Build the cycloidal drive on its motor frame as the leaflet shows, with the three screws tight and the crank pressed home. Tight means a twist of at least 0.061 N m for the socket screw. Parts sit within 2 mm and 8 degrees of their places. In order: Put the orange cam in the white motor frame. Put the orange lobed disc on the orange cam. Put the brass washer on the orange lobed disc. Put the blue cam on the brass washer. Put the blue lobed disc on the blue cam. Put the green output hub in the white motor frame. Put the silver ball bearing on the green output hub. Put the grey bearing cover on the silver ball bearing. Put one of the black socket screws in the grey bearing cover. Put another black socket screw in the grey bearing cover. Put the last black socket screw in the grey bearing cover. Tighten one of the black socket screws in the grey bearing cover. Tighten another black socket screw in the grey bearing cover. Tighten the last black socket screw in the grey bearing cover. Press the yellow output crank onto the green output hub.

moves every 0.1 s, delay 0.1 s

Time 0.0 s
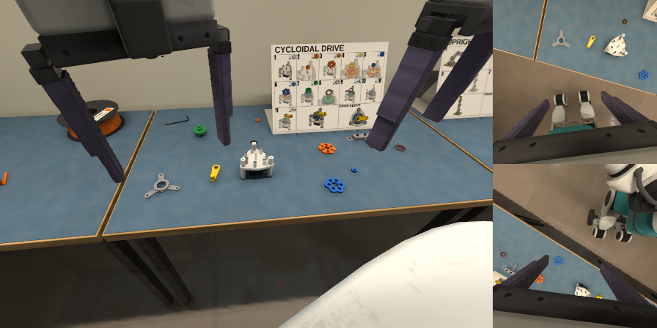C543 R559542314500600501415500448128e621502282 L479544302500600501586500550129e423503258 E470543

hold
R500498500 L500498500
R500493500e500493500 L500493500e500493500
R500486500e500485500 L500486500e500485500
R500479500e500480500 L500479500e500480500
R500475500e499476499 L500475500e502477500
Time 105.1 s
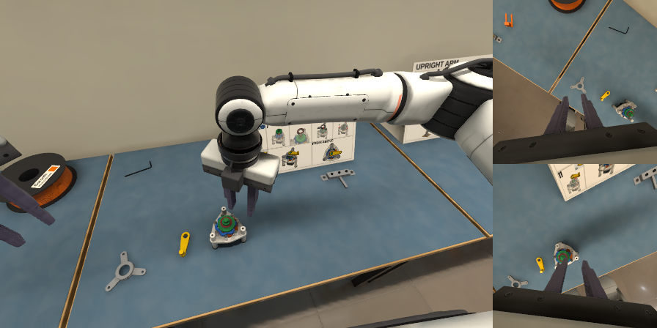C548 R498605312499600500594501466035e577536312 L417578286499600501556500583032e367528232 E491548

R557471495499510499500e555485478 L506555511501517500500e502512510
R558471496499510499500e553488473 L506556512501516500500
R558471496499510499500 L506556512501516500500
R557472496499510499500 L504555510501517500500
R556472496500510499500 L503550508501517500500
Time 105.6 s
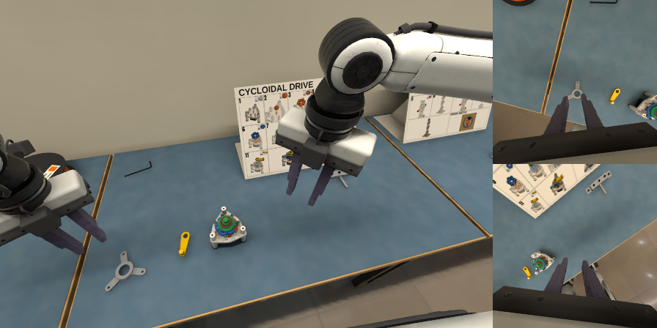C548 R532587310499600500585501447035e607528298 L421612292499600500581501559032e369535239 E491548

R556473496499510499500 L503542506501511500500
R554475497499509499500 L503533504
R546479497499508499500 L501522503
R536483497499507499500 L500514501
R525488499
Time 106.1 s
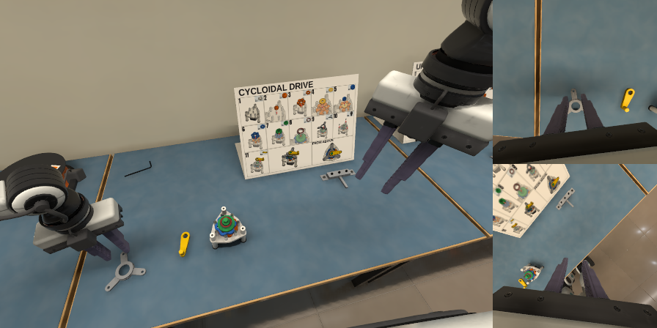C548 R561574308498600500574501433035e627527277 L422632295499600501589500545032e371543245 E491548

R515493499500502499500 L500502500
R507497500 L500500500
R502499500
hold
hold
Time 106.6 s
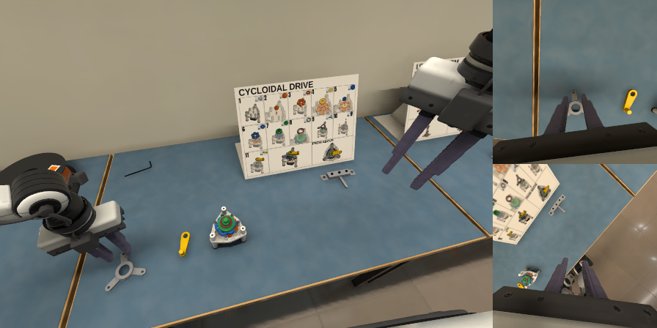C548 R568570307499600500571501430035e630528272 L422634295499600501589500545032e371543245 E491548

L499504500
L498509501
L498514500
L499516500
L499514500
L499509499
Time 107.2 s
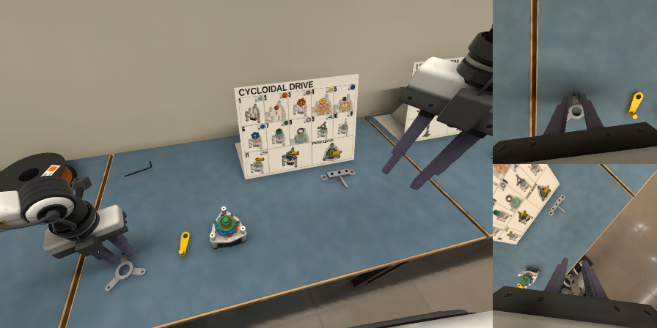C548 R568570307499600500571500430035e630528272 L421639295499600501589500545032e372545246 E491548

L500504500
hold
L500500500
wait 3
L500500500500500500469
hold
hold
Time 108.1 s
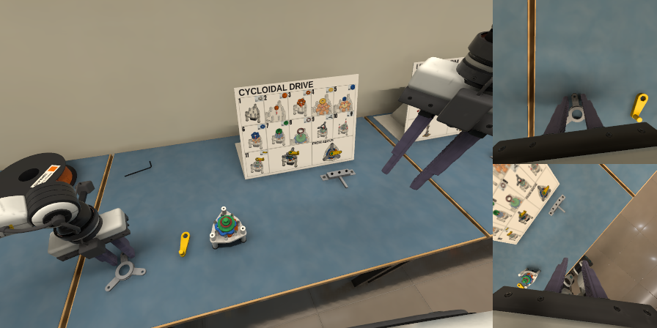C548 R568570307499600500571500430035e630528272 L421642295499600501589500545032e372546246 E491548

hold
hold
hold
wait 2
L500493500
L500484500
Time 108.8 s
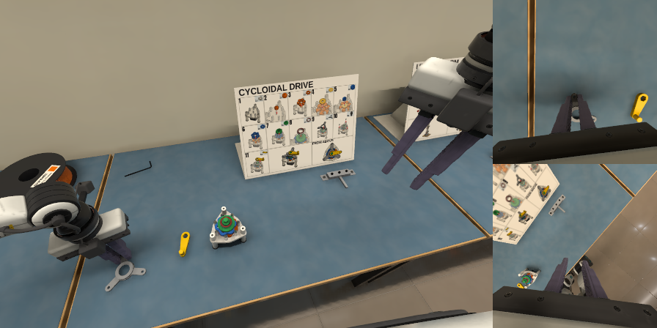C548 R568570307499600500571500430035e630528272 L421642295499600501589500545015e372546246 E491548

L503471501
L510461503e499483503
Re500497499 L523460508499502500500e506485517
L537465514499505500500e514491531
L548475518499506500500e523495543
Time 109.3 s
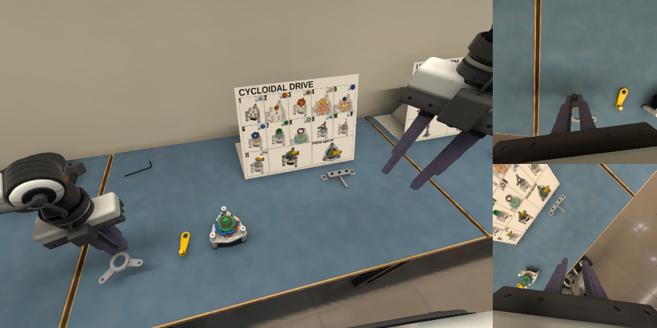C548 R568570307499600500571500430035e630527272 L426626297499600502590500544015e372540248 E491548

L553485520500506500500e529497547
L555491520500506500500e534500546
L554493520500506499500e538500542
L555494520500506499500
L556495521501506499500
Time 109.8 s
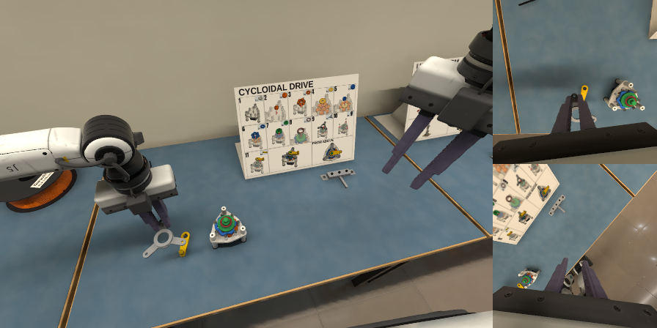C548 R568570307499600500571500430035e630527272 L454617307499600500594501533015e389539272 E491548

L555495520501506499500
L553494519501506499500
L543498516501505499500
L532504512
L517508507501501499500
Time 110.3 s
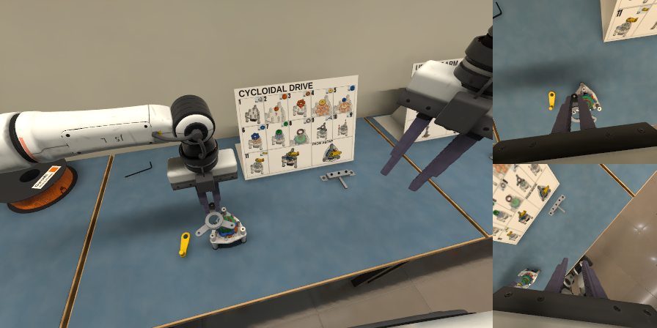C548 R568571307499600500571500430035e630528272 L482616317499600500597500523015e413540288 E491548

L505509504
hold
L500502500500500500500
hold
hold
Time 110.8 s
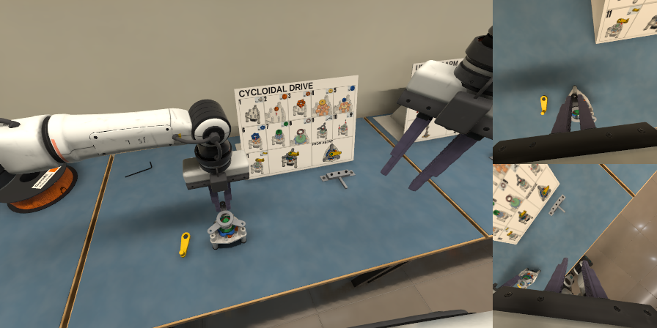C548 R568571307499600500571500430035e630528272 L486619320500600501598499522015e418542290 E491548

hold
L500503500
L500506499
L500507499
L500506500
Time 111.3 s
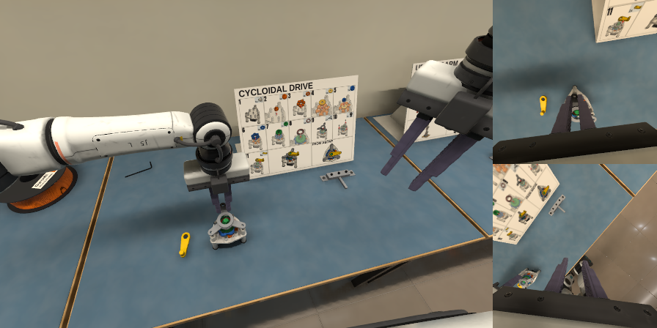C548 R568571307499600500571501430035e630528272 L486620319500600501598500522015e418543290 E491548

hold
L500501501
hold
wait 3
L501500500
L501501501
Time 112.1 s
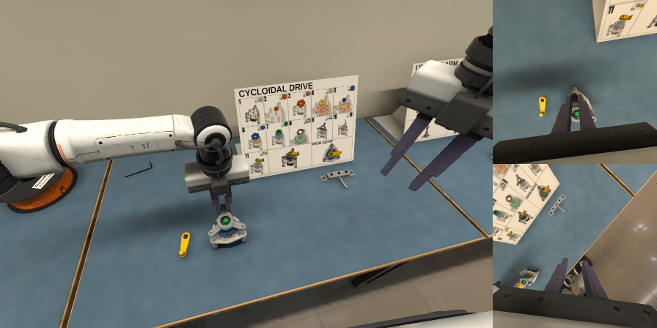C548 R568571307499600500571500430035e630528272 L486622319500600501598500522015e418544290 E491548

L501503501
L500504500
L500503500
L500503500
L500503499
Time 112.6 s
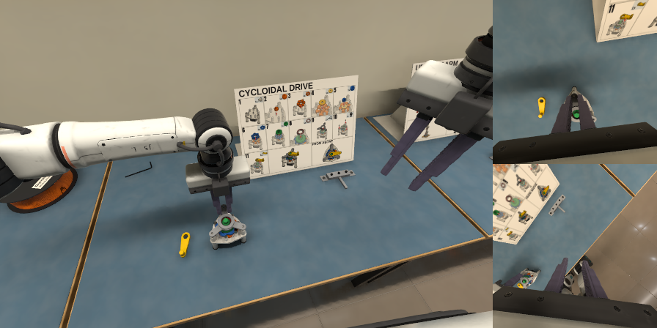C548 R568571307499600500571500430035e630528272 L487623320500600501598500522015e419544290 E491548

L500504499
L500505500
L500503501
hold
hold
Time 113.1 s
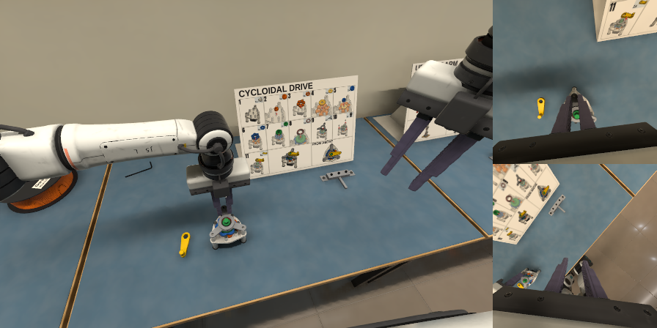C548 R568571307499600500571501430035e630528272 L487624320500600501598500522015e419545290 E491548

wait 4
L500502500500501500500
L500501499
L500501499500501500500
hold
hold
hold
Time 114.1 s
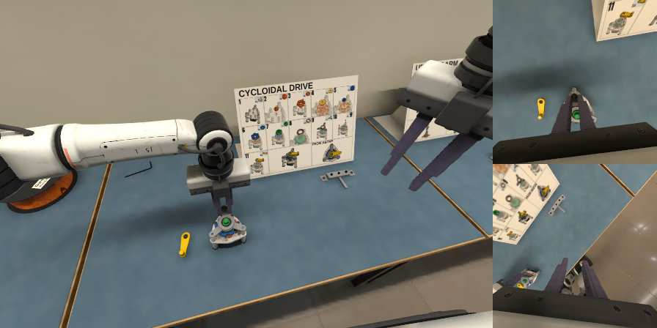C548 R568571307499600500571500430035e630528272 L487624320500600501598500521015e419545290 E491548

hold
hold
L499501499
L499500498500499500500
hold
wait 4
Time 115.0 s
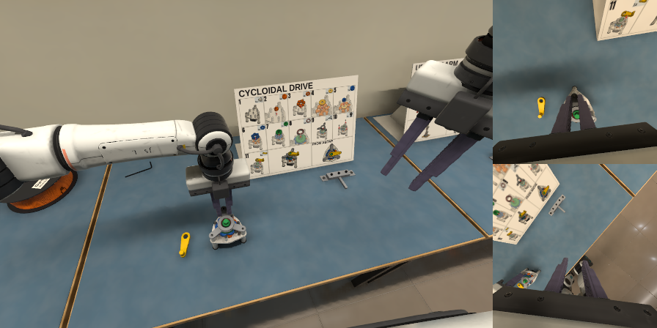C548 R568571307499600500571501430035e630528272 L487624319500600501598500522015e418545290 E491548

hold
L500500500500500500515
L500500500500500500506
hold
hold
hold
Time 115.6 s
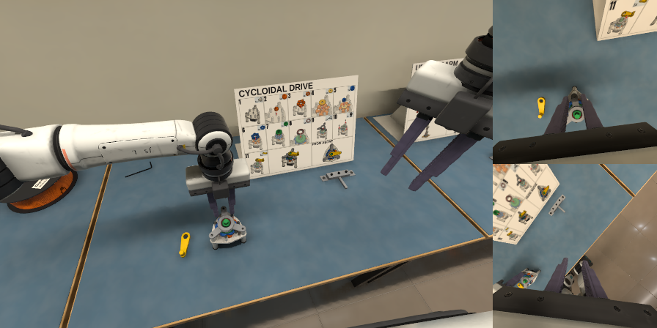C548 R568571307499600500571501430035e630528272 L487624319500600501598500522030e418545290 E491548

hold
L500498500
L500494500
L500489500
L501484500
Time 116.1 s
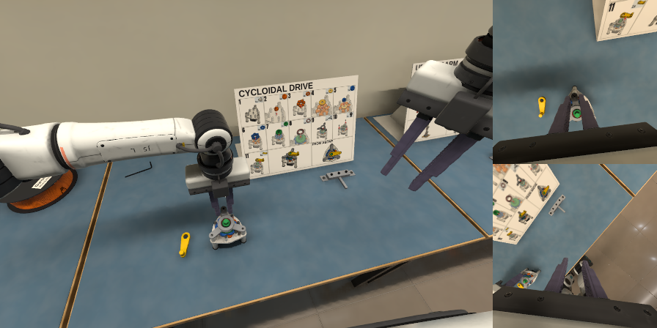C548 R568571307499600500571500430035e630528272 L487622319500600501598500522021e418544290 E491548

L501484500
L500488500
L500494500
hold
hold
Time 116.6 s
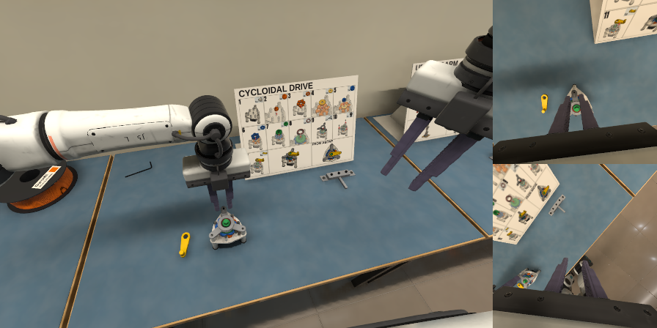C548 R568571307499600500571500430035e630528272 L487616319500600501598500522021e418541290 E491548

L500500500
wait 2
R500495502500500500495 L498492499
R501492507 L494484498500498500500
R502506519500498500500 L482476492500493500500
R504525531500496500500 L469471484499489500500
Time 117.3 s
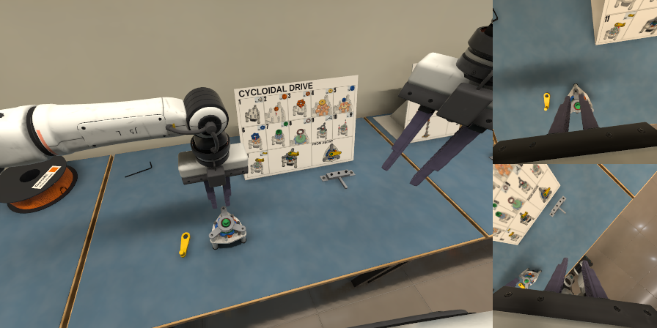C548 R568569310499600500572501430035e630527273 L485612318500600501597500524021e416539290 E491548

R506538539500495500500 L458470479499485500500
R507544542500495500495 L452471475499482500500
R506545543501495500500 L450472473499481500500e453483467
R505545542501495500495 L450472474499482500500
R505545542501495500500 L449472473499482501500
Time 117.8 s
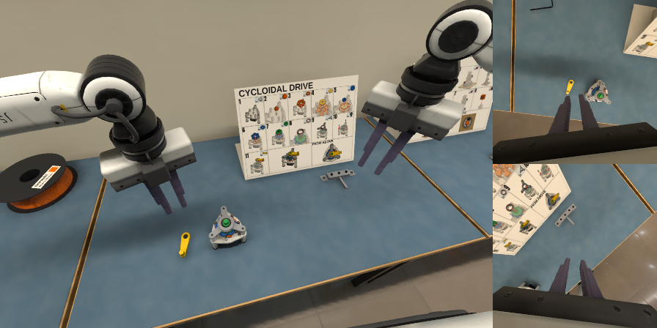C548 R571588329499600498577500436025e626532279 L464597307500600502587499549021e394531277 E491548

R505544543502495500495e486509519 L448472473499482501500
R506544543502495500500 L448471473499482501500
R506544543502495500500 L449470473499482500500
R505545540501494500500 L451471475499483500500
R505544537501494499500 L454474477498484501500
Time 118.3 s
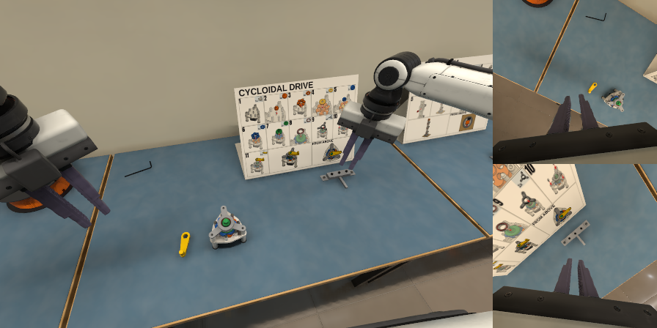C548 R574614354499600498583500445015e617539290 L434579292500600502564498577021e374526251 E491548

R504540529502496499500 L461479480498486501500
R503533521 L468484484499488501500
R502523512 L477489489499492501500
R500514505 L486493494499495500500
R500507502 L493496498
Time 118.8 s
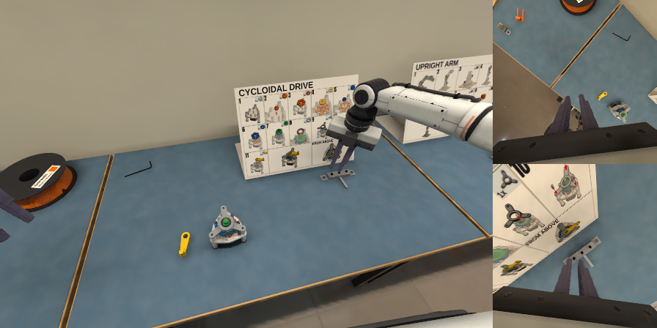C548 R576631365500600499586500449015e606547298 L417570283500600501546500589021e367527232 E491548

hold
hold
hold
hold
R500503501
R500507501
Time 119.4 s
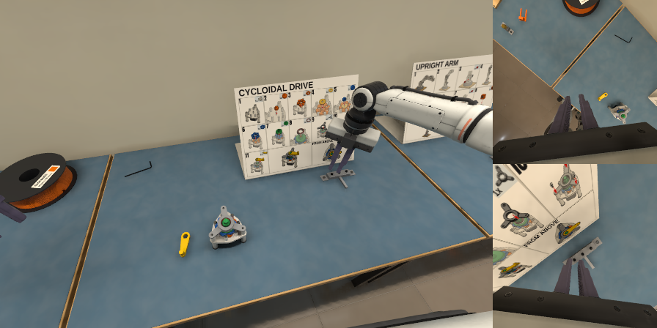C548 R575632365500600500586500449015e606548298 L416569283500600500545500589021e367527231 E491548

R499513501
R499515500
R500513500
R500508500e498500501
R499504500
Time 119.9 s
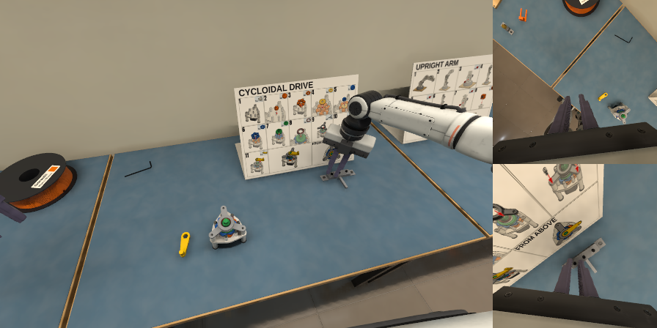C548 R575639366500600499586500449015e604551299 L416569283499600500545500589021e367527231 E491548

hold
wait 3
R501499500
hold
hold
hold
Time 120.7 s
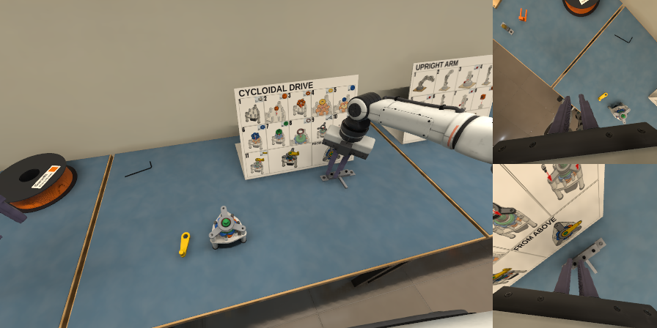C548 R575640366500600500586500449015e604550299 L416570283499600500545500589021e367527231 E491548

hold
hold
hold
R500500500500500500494
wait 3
R500500500500500500497
hold
hold
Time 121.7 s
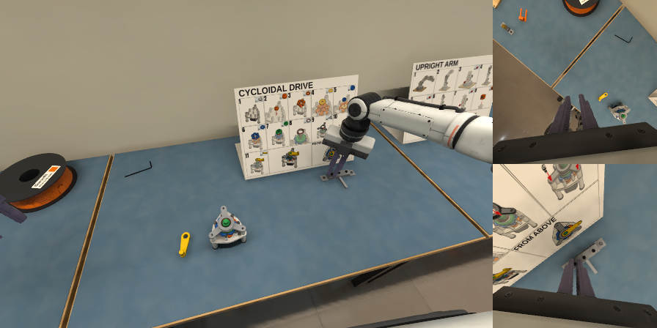C548 R575639366500600500586500449007e604550299 L416570283499600500545500589021e367527231 E491548

hold
hold
R500500500500500500497
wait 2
R499493500
R496485500500499500500
R483476499500493500500
R469472498500486500500
R456470499500478500500
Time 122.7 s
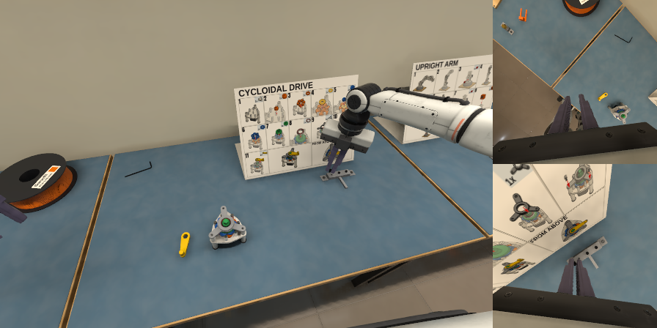C548 R572634365500600500588500452007e604548299 L416570283499600500545500589021e367527231 E491548

R449472499499472500500
R446474500499471500500e473488516
R445475499500471500500e471487516
R443478494500471500500e470490514 Le500497498
R442483488499471501500e469493512
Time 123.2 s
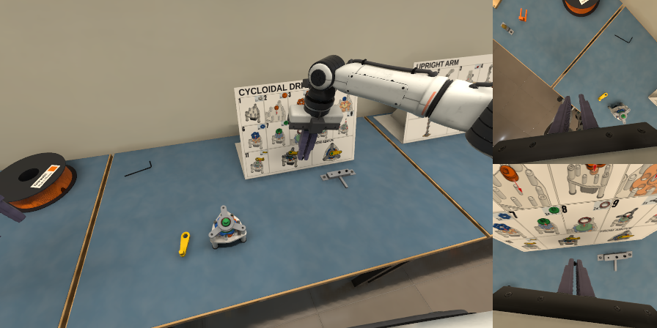C548 R545618365500600500600500500007e593541306 L416569283499600500545500589021e367527231 E491548

R445488480499470501500
R449492473500468501500
R453497465500468500500
R455501460500469500500
R457502458500470501500e482500504
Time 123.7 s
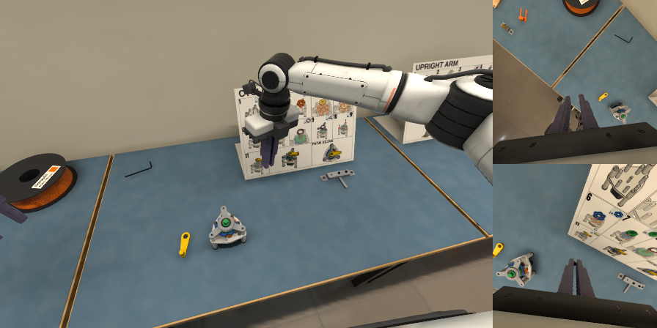C548 R516613352501600499583500555007e579540311 L416570283499600500545500589021e367526230 E491548

R457502458499470501500e478499504
R458502459499469500500
R461504461500470500500
R468506468500476501500
R476507476499484501500
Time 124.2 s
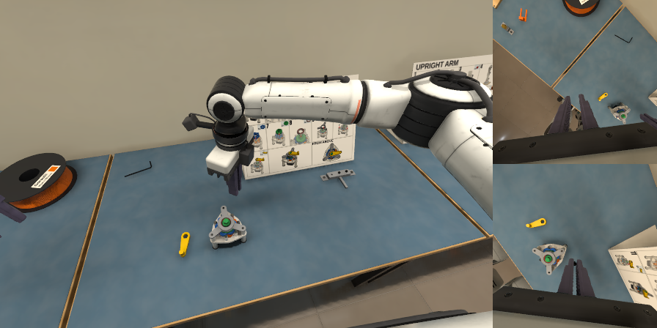C548 R491614327501600500535500594007e567541313 L416569283499600500545500589021e367526230 E491548

R485508486499492500500
R493508494
R498505499
R500502500
hold
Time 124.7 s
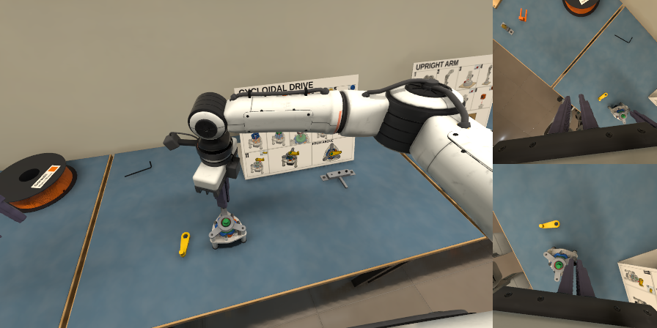C548 R486617322501600499525501597007e560543313 L416569283499600500545500589021e367526230 E491548

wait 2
R498501500
R496503499
R497505499
R499505500
R500504500
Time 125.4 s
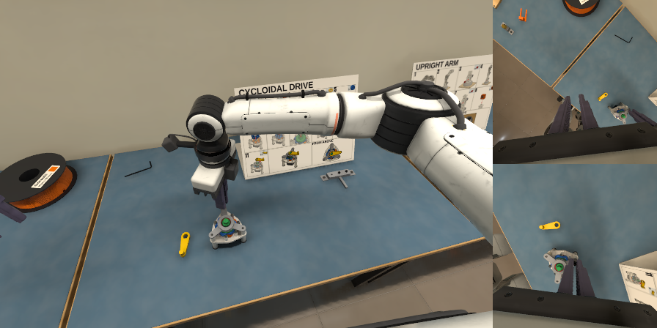C548 R485619322501600499525501597007e560544312 L416569283499600500545500589021e367526230 E491548

hold
hold
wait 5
R500501500
R500503500
R500503500
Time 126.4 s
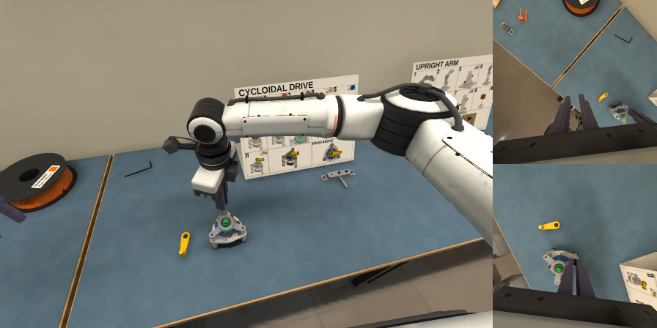C548 R485620321501600499525501597007e559544312 L416569283499600500545500589021e367526230 E491548

R499503500
R499503500
R500503499
R500503499
hold
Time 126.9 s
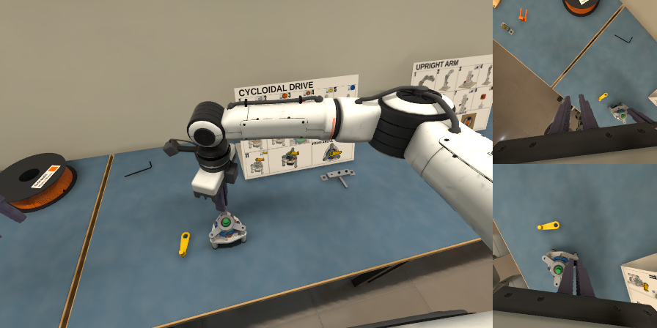C548 R485621321501600499525501597007e559545312 L416569283499600500545500589021e367526230 E491548

R500502500
hold
R500500500
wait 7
R500500501
R500501501
R500503500
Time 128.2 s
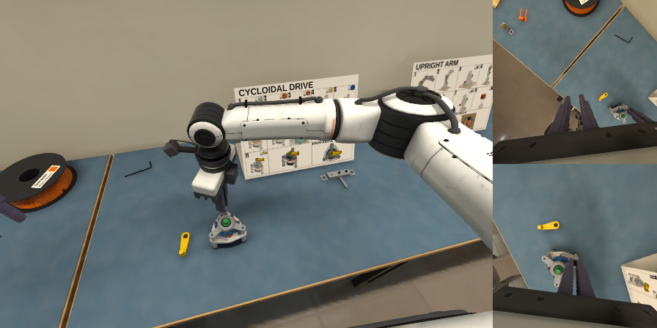C548 R485622322501600499525501597007e559545312 L416569283499600500545500589021e367526230 E491548

hold
R500500500
hold
hold
hold
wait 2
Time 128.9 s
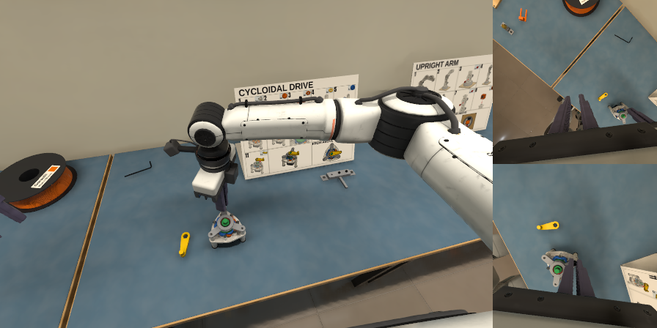C548 R485622322501600499525501597007e559546312 L416569283499600500545500589021e367526230 E491548

hold
hold
hold
R500501499
R500503499
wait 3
